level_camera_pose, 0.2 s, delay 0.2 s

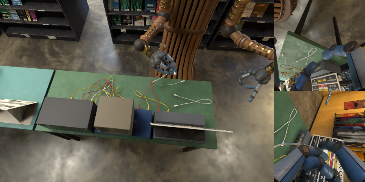R 219 953 578, 79 31 -54, -28 -60 -75, 0, tips 0 15 156, 10 0 179, 0 -24 111, -10 0 179. L 748 1095 528, -43 89 -18, 88 36 -31, 25, tips 0 22 163, 143 0 160, 0 -23 163, -146 0 158. Base. Camera 2061, -2 91 41, 100 3 0
R555738395579531446472440425000t500500500i500500500m500500500r500500500 L687774382457589482588536469025t500500500i500500500m500500500r500500500 B500500500

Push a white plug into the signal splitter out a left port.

R554742380567542439469442425000t500503497i485499491m500498502r516500490 Li504500497r501500501
